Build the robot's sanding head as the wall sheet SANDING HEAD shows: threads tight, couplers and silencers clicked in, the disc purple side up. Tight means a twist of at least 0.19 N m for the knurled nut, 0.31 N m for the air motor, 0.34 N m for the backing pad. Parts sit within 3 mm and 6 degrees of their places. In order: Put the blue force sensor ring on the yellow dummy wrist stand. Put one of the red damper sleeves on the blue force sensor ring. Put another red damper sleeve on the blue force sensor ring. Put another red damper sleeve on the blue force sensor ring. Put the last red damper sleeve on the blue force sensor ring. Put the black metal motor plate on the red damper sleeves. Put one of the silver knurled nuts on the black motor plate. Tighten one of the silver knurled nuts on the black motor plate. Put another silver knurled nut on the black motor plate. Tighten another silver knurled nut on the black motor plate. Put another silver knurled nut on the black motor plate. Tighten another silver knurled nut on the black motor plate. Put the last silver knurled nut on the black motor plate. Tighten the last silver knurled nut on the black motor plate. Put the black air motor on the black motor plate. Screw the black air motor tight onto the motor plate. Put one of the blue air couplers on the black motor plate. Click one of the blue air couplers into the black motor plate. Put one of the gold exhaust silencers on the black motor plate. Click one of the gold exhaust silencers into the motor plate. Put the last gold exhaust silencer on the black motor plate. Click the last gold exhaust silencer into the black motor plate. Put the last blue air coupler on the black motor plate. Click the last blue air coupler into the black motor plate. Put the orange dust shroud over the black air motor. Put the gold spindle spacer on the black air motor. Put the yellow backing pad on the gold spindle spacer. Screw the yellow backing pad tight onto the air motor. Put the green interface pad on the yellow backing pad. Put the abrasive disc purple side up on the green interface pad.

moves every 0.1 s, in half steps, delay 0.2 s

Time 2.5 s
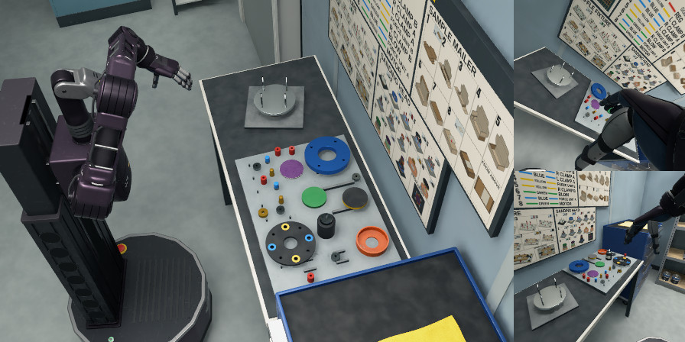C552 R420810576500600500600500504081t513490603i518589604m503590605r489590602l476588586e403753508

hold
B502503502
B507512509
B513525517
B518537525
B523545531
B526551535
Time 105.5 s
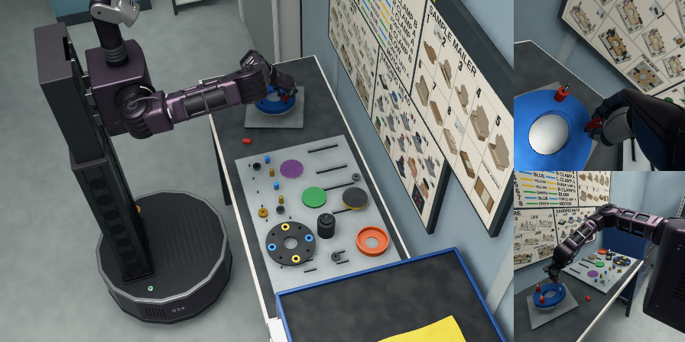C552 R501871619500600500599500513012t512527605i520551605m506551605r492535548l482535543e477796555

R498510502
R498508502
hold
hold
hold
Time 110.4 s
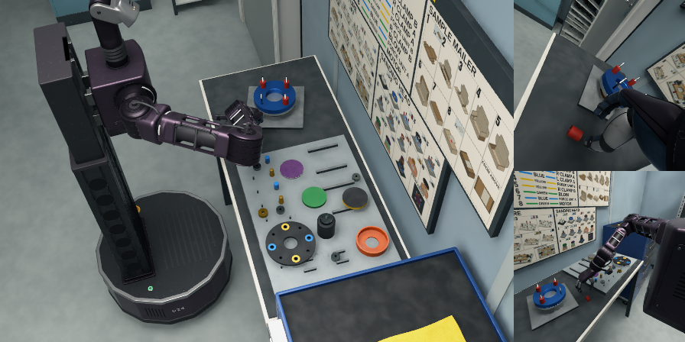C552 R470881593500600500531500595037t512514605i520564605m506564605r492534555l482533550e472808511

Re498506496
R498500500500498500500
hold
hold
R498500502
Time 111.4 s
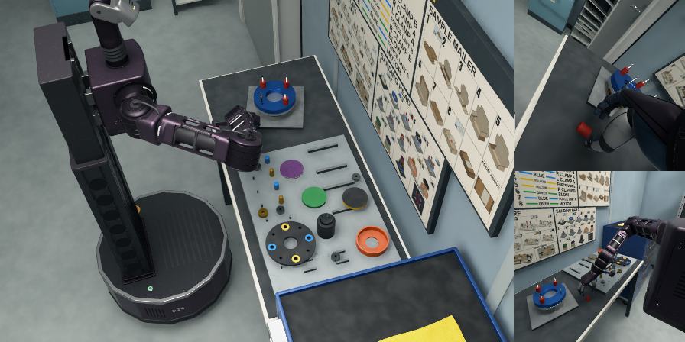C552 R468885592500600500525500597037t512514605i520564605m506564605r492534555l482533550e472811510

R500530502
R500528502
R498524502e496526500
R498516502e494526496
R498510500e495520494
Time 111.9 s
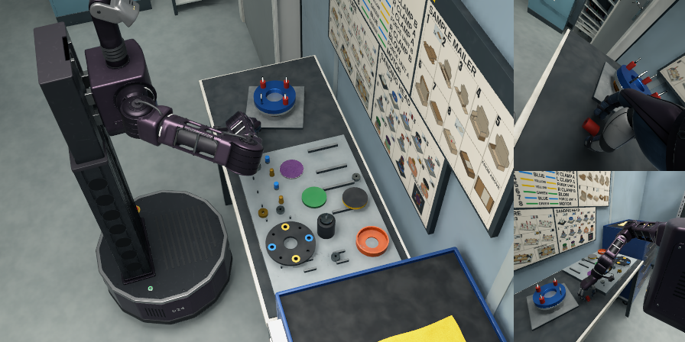C552 R468892592500600500525500597037t512514605i520564605m506564605r492534555l482533550e471817511

R500504500e494512496
Re496506498
R500500502
hold
Rt501506500i500495500m500495500
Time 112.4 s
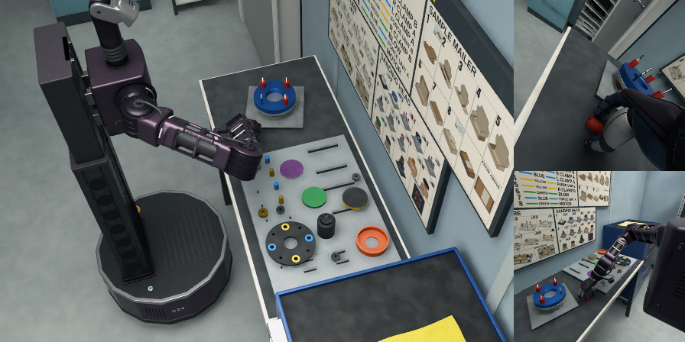C552 R468893592500600500525500597037t512514605i520564605m506564605r492534555l482533550e470820510

hold
Rt500506500i500494500m500495500
Rt500506500i500494500m500495500
Rt500506500i500494500m500495500
Rt500505500i500494500m500495500
Rt500506500i500494500m500495500
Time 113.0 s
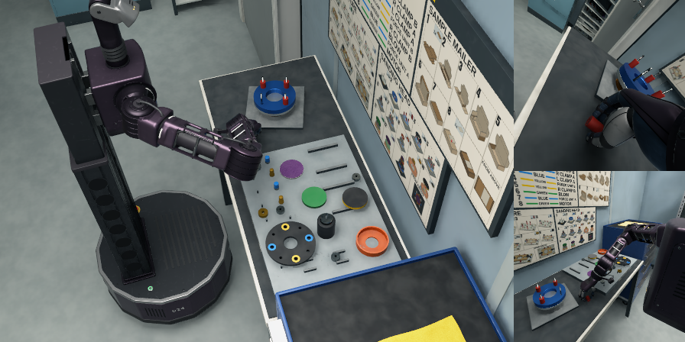C552 R468893592500600500525500597023t513522605i520557606m506558605r492534555l482533550e470820510

Rt500501500i500499500m500495500
Rt500504498i499497499m500499499
Rt501509497i499495498m499498498r500500499l500500498
Rt501511497m499498498r500500497
Rm500497499l501500498
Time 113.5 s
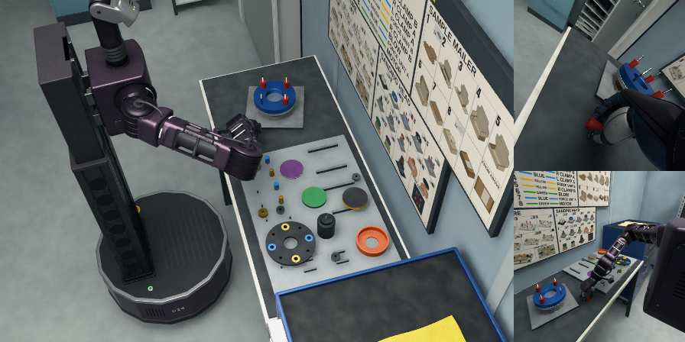C552 R468893592500600500525500597015t512525605i520552606m506553605r492534555l482533550e470820510

Rt501509498r500500498l501500498
Rr500500498
R498498502r500500498l500500498
R498496502
R498494502m499496499r500500498l500500498
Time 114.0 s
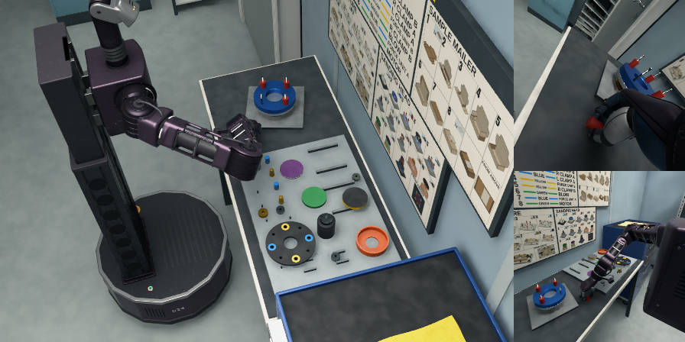C552 R468893592500600500525500597014t512526605i520552606m506553605r492534552l483533547e471820510

R498492502
R500490502
R500490500
R498492500r500501499l500501499
R498494500
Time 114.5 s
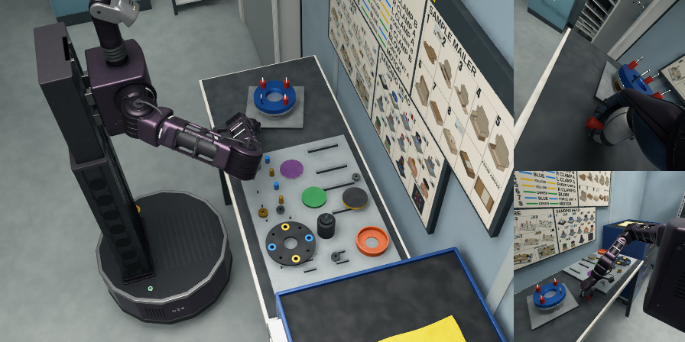C552 R468892592500600500525500597014t512526605i520552606m505553605r492534550l482533545e471819510

R498494502
hold
Rr499501499
hold
hold
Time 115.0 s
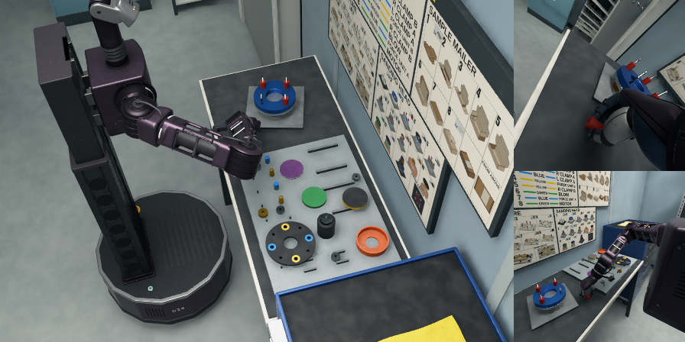C552 R468890592500600500525500597014t512526605i520552606m505553605r491535548l482534544e471818509

R498494502
R498486502
R500474502
R500464502
R500462502502504502500
R500464502505506506500
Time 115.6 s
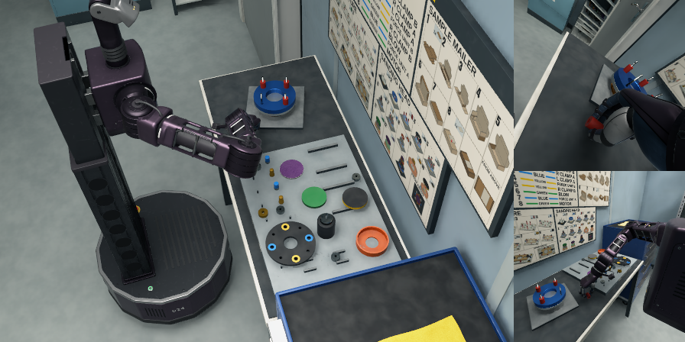C552 R468885592500600500525500597014t512526605i520552606m505553605r491535548l482534544e471815509

R504472504511510509500
R505480506517514511500
R503486506519516514500
R504488504519516514500
R504488504519516514500
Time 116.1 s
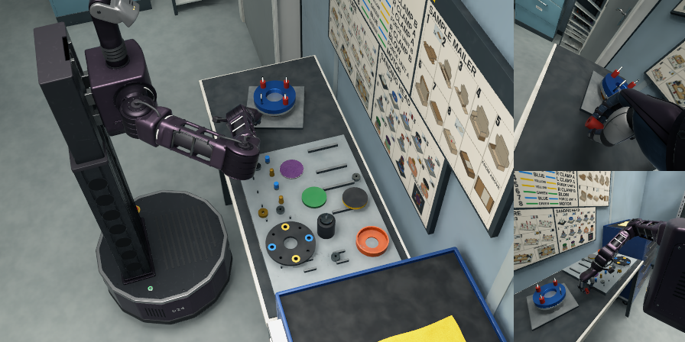C552 R469879594492599511535492593014t512526605i520552606m505553605r491535548l482534544e469814504

R506488504519516514500
R506488504519516514500
R503488506517516511500
R504488504517516511500
R503488506519514514500
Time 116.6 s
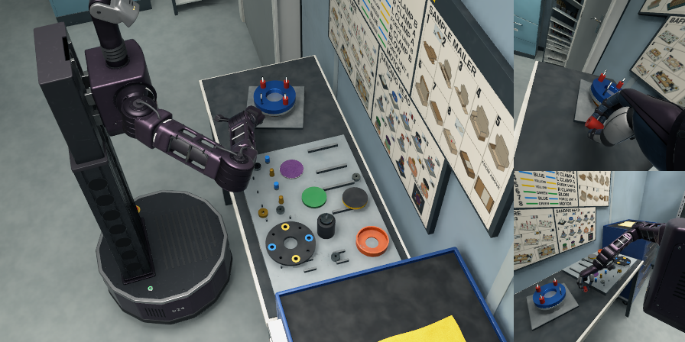C552 R470876595484594529549482585014t512526605i520552606m505553605r491535548l482534544e465818499

R504488504519514514500
R503488506519516514500
R503488506519516514500
R504490504519516514500
R504488504519516512500e473536484
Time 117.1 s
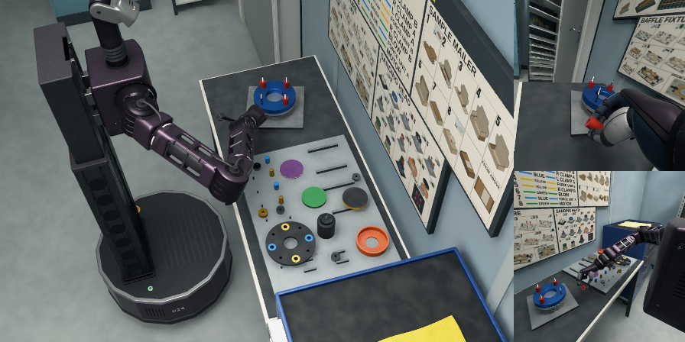C552 R471873597478587545561476576014t512526605i520552606m505553605r491535548l482534544e461823495

R503488506519516512500e471542486
R503488506517516513500e471544488
R503490506517516513500e469546489
R503490506519516514500e467546491
R501490506519516512500e466546493
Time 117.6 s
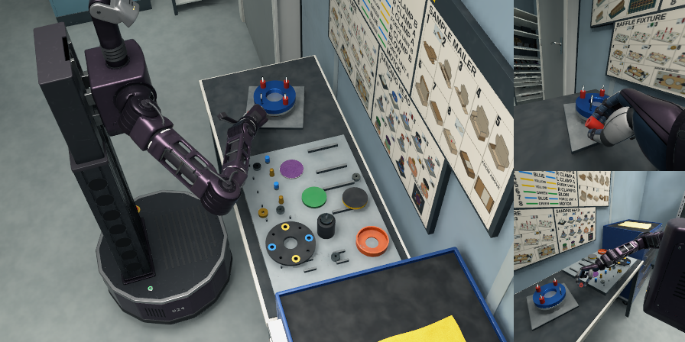C552 R472869598476575562575473561014t512526605i520552606m505553605r491535548l482534544e453834491

R503490506519516512500e464546497
R503488506519516514500e462548499
R503488506519516514500e462550503
R501490506519516514500e459552507
R501490508519516514500e457554510
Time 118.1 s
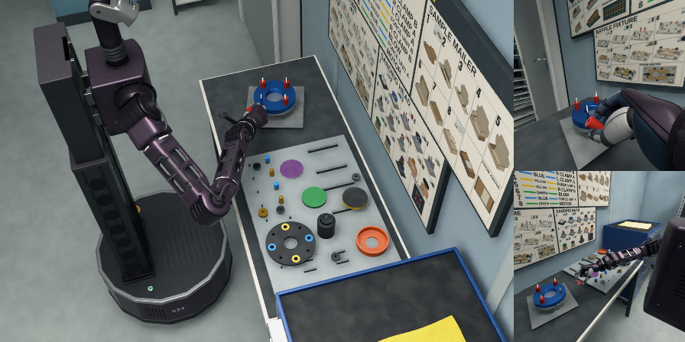C552 R473866600478560577585473545014t512526605i520552606m505553605r491535548l482534544e445846491

R501490508519516512500e457552514
R501490506519516512500e454554518
R503490506517516513500e452554522
R503490508517516513500e450554528
R503490508519516512500e447554534
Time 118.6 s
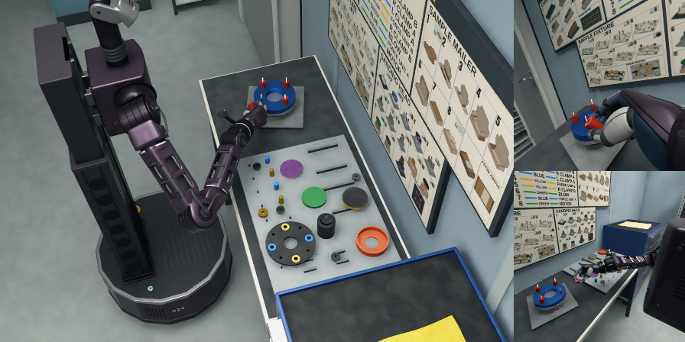C552 R474863601483544588593478529014t512526605i520552606m505553605r491535548l482534544e434859495

R503492512519516512500e444554542
R505496516519516514500e446554552
R506500521517516513500e445554562
R508502525517516513500e444552570
R508500525519516514500e444546576
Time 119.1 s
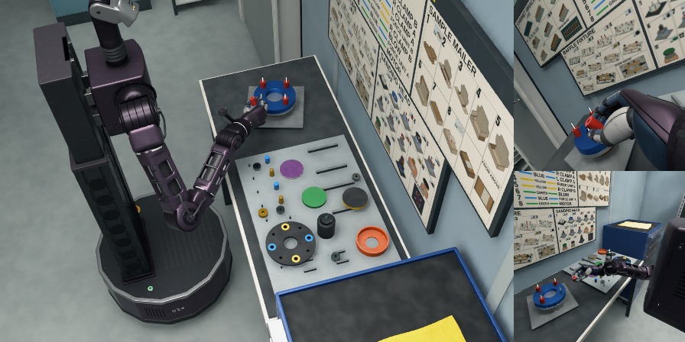C552 R476861605492528596598485512014t512526605i520552606m505553605r491535548l482534544e421872507

R508500525519516514500e441538579
R508500525519516514500e443532582
R508500527519516514500e449524578
R506500525517516511500e456518573
R506502525517516511500
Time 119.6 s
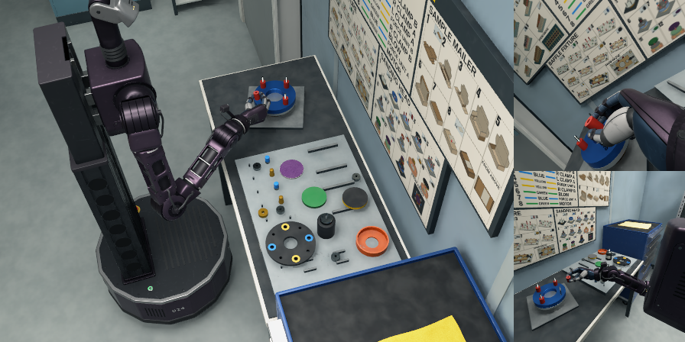C552 R479860611503511599600497497014t512526605i520552606m505553605r491535548l482534544e407882526

R506504525515514511500
R506506527511510509500
R506506525506506504500
R504506520
R503508514
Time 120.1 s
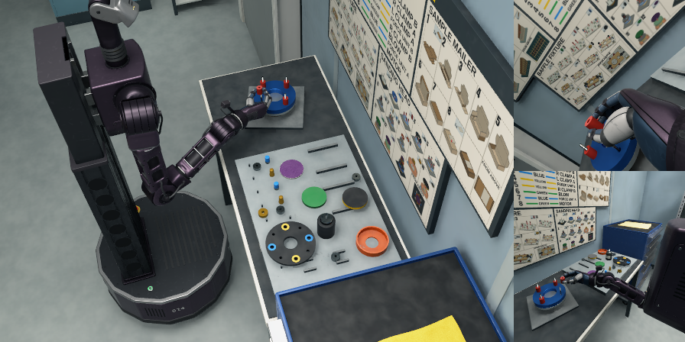C552 R480861616512501599599505488014t512526605i520552606m505553605r491535548l482534544e400883539

R501506510
hold
R500500504
hold
hold
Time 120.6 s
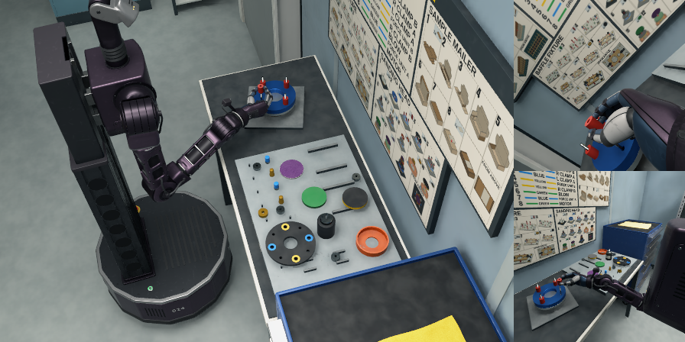C552 R481862619513500599599506487014t512526605i520552606m505553605r491535548l482534544e400884542

hold
hold
hold
R502502502
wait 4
R498502502
R498506504
R498508506
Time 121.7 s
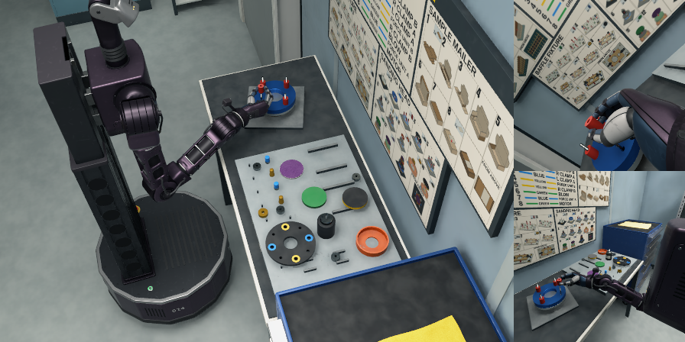C552 R481863619513500599599505487014t512526605i520552606m505553605r491535548l482534544e400884542

R498510506
R498512504
R500512502
R500510502
R500508502
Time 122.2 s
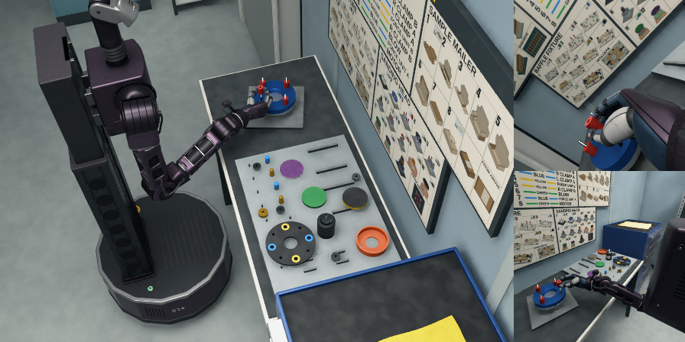C552 R481865620513500599599505487014t512526605i520552606m505553605r491535548l482534544e400884542

R500506502
R500504502
hold
hold
hold
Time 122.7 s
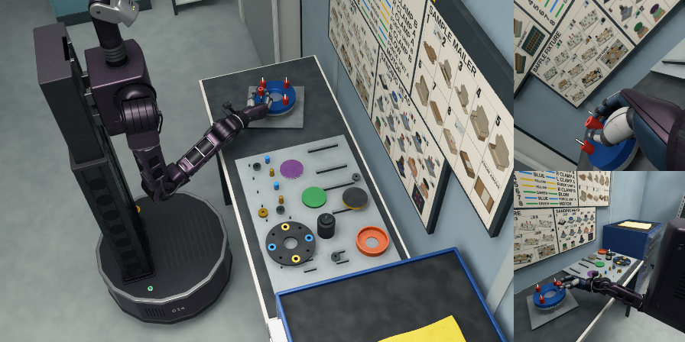C552 R481866620513500599599505487014t512526605i520552606m505553605r491535548l482534544e400884541

R500502500
R500506500
R498512502
R498514502
R498516502
R500516502
R500516502e496500500
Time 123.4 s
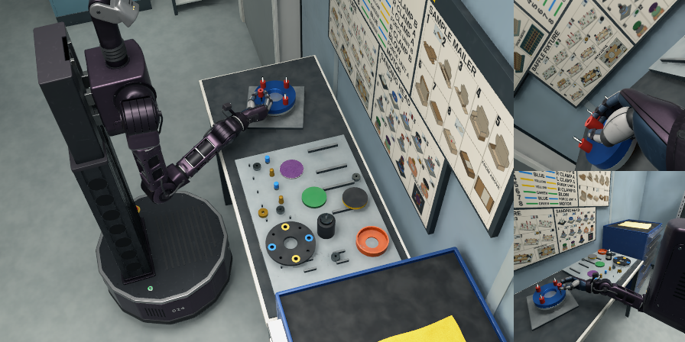C552 R481869620513500599599505487014t512526605i520552606m505553605r491535548l482534544e400883540

R500512502e496500504
R500508502e496500502
Re498500500
R500502500
hold
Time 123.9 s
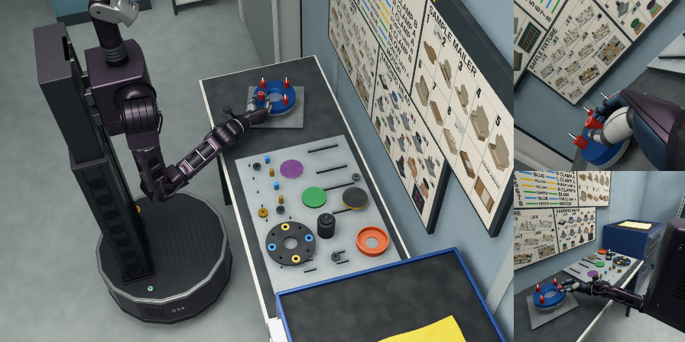C552 R481872620513500599599505487014t512526605i520552606m505553605r491535548l482534544e399883540

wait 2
Rt500504499i499497499m500498499
Rt499500500i500499500m500499500
Rt500498500i500502500m500502500
Rt500496500i500505500m500505500
Rt501490500i500511500m500511500r500500501l500500501
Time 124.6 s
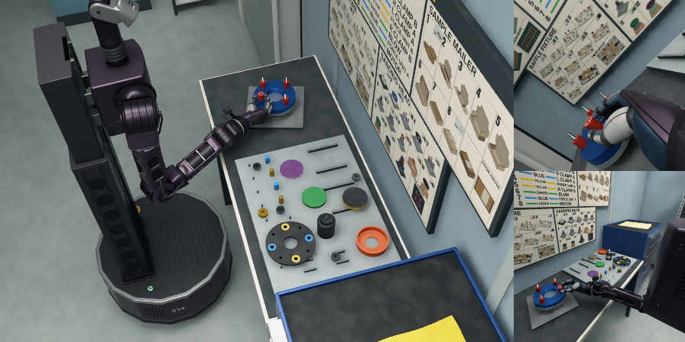C552 R481872620513500599599505487016t512524605i520553606m505554606r491535548l482534544e399883540

Rt501488500i500512500m500511500l500498502
Rt501492500r500499505l500499504
Rr500500504
Rr500500503l501500503
Rr500500502
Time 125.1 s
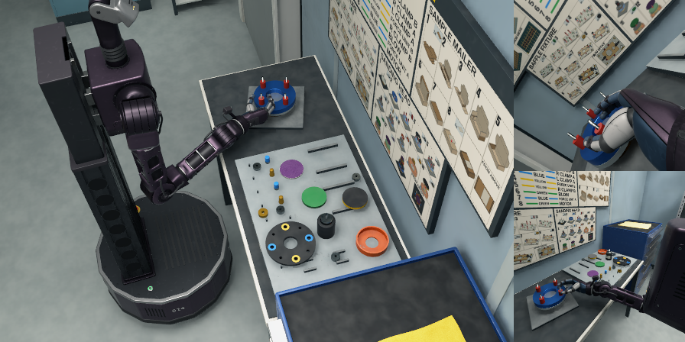C552 R481872620513500599599505487040t513513605i520566606m505566605r491535552l482533547e399883540

hold
Rr500500501l500500501
Rr500500501l500500501
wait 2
R498494496r500499501
R499486490
R498476476
R499466466498500500500
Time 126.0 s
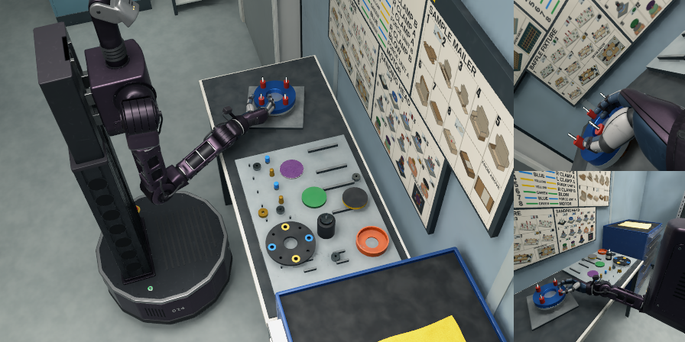C552 R481871619513501599599505487041t513513605i520566606m505566605r491534555l482533550e399883540

R501466464488498499500
R505470468478498500500i500501500m500501500
R508478473472498502500
R510486475468498501500t500499500
R512490477466498501500
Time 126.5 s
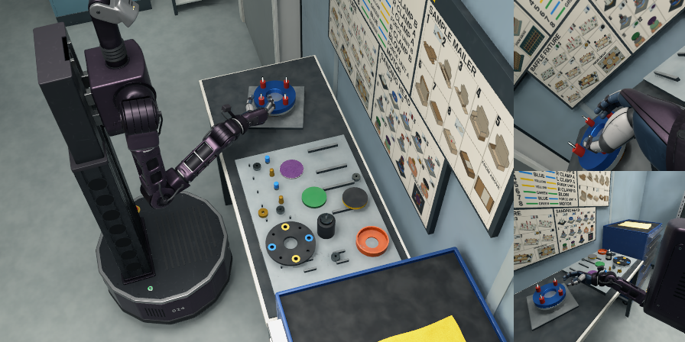C552 R481864610512513598599504487042t513513605i520567606m505567605r491534555l482533550e401883536

R512490477466498501500i500501500m500501500
R512488479466498503500
R510488479466498503500t500498500i500501500m500501500
R512490479466498501500
R510490479468498501500i500501500m500501500e562486481
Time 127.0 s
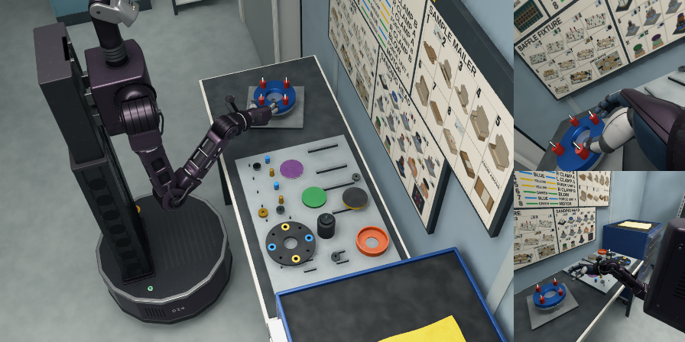C552 R484862603510542590599503488044t513511605i520567606m505568605r491534555l482533550e412882533

R510490479468498503500e569478472
R512490479466498503500i500501500m500501500e582466457
R511486483466496501500i500501500e615434417
R509486483468496501500t500499500i500501500m500501500e651380378
R512490479466496501500i500501500e657334376
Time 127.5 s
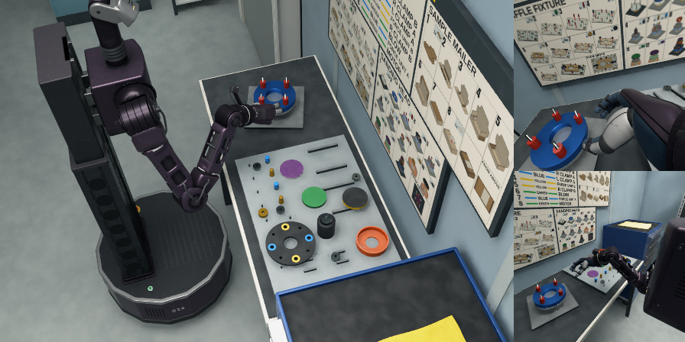C552 R487860597507566575599501489046t513510605i520569606m505569605r491534555l482533550e432874522

R512494473466498503500t500498500i500501500m500501500e636314409
R512494473465498505500i500501500m500501500e603322446
R510492471465500505500t500498500i500502500m500502500e573342472
R513492461465500505500e544368482
R514494449468500503500t500498500i500502500m500502500e522394480
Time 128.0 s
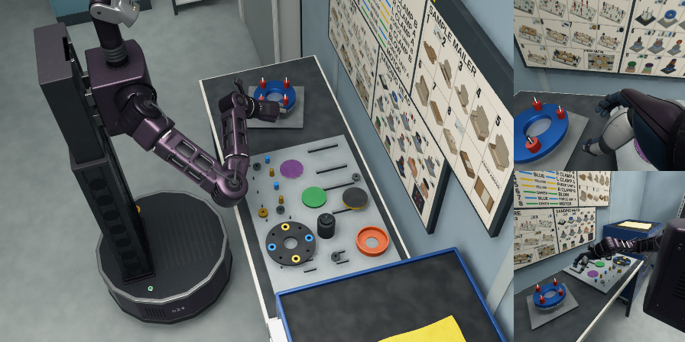C552 R490859590505585552600500490050t513508605i520570606m505570605r491534555l482533550e463833503

R517496435468500503500e504416472
R518498423466500503500t500497500i500502500m500503500e491430467
R519500419465500505500i500502500m500502500e485438469
R517502421466500503500t500497500i500503500m500503500e484442473
R516502423466502503500e486450477
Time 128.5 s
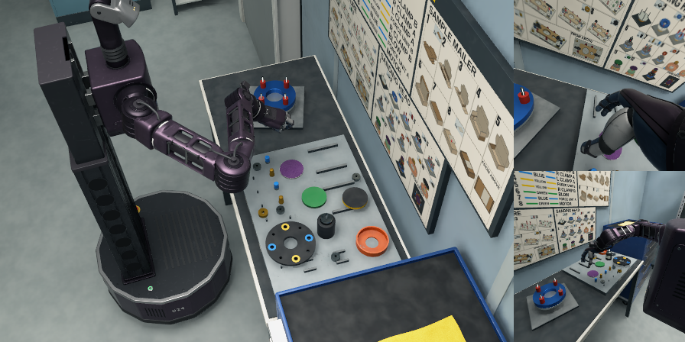C552 R494858572502597525599500490056t513505605i520573606m505574605r491534555l482533550e463812495

R518500423468502503500
R516502423474506504500
R515506419482508503500
R513506417490512501500e457486456
R511508415496514500500e450494452
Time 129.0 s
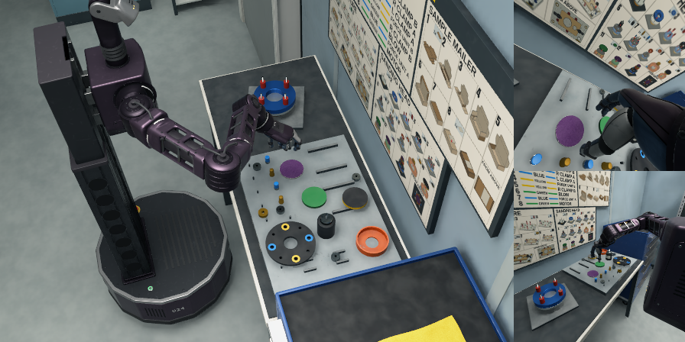C552 R499859551499600502599501486059t513503605i520575606m505575605r491534555l482533550e458804488

R509508414498516498500
R507508416500518500500
R507508416500518500500
R509508416500516500500
R509508414498516500500
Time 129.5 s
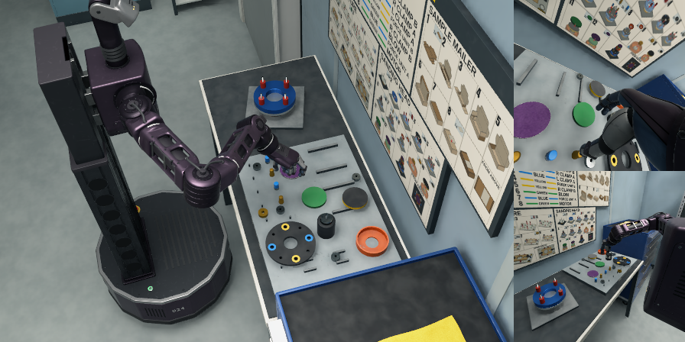C552 R501862528499600501596501472059t513503605i520575606m505575605r491534555l482533550e444805477

R509508414498516500500
R509508416500516500500
R509508416500516500500
R511510417500516498500
R513514419498516498500t500498500i500502500m500502500
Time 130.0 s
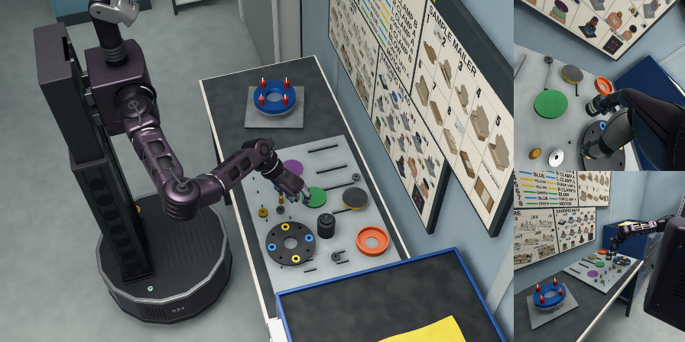C552 R503864506499600501591501459059t513503605i520575606m505575605r491534555l482533550e432807471

R514524423498514500500
R516534429498510500500i500502500m500502500
R517538439500508500500
R514536447500508500500t500499500i500501500m500501500
R513528459
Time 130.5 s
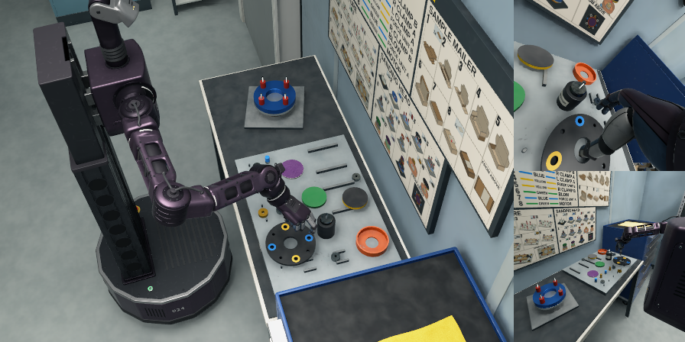C552 R507871487499600500586501450064t513501605i520577606m505578605r491534555l482533550e428808469

R511520469498504498500
R506514478
R503508486
R500502494500502500500
hold
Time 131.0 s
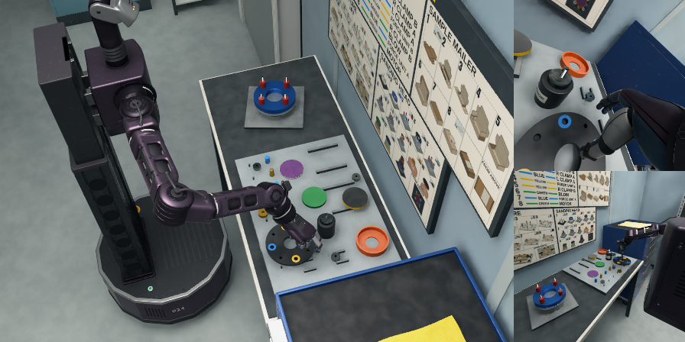C552 R509876479500600500585500447065t513500605i520578606m505578605r491534555l482533550e429808469

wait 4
R500498502
hold
hold
R500500504500498500500
R500504506500494500500
R499508508500488500500
R501512508500484500500
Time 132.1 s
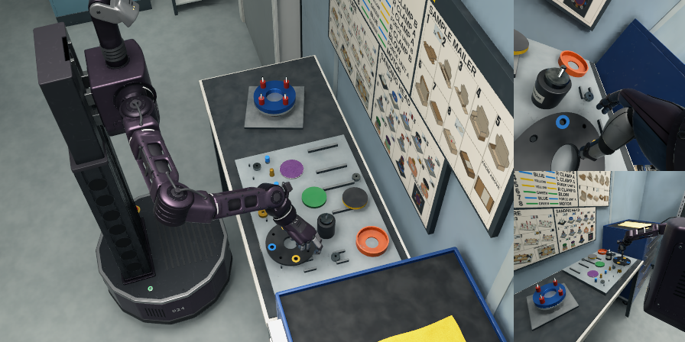C552 R510876479500600500585500447065t513500605i520578606m505578605r491534555l482533550e430808469

R501518510500480500500
R503520512500476500500
R503520514500474500500
R503520514500476500500
R499522510500484500500
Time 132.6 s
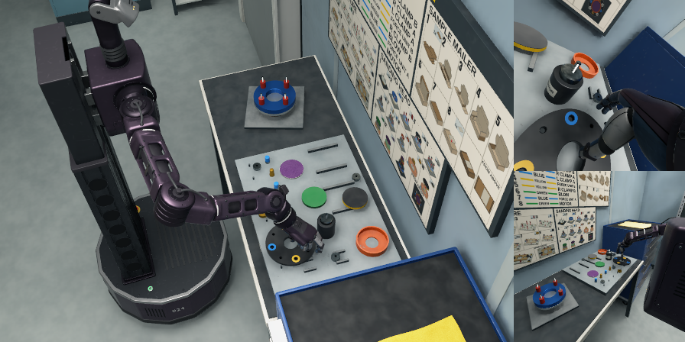C552 R510880481500600500592501462065t513500605i520578606m505578605r491534555l482533550e430809470

R500522504
R500520502
R500516502
R498510502
R498506502
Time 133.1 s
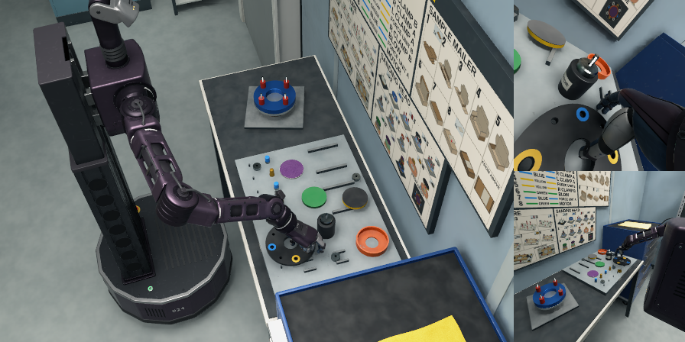C552 R511886483499600500596501471065t513500605i520578606m505578605r491534555l482533550e432810470

hold
hold
hold
Rt500502500i500497500m500495500
hold
Ri500497500m500495500
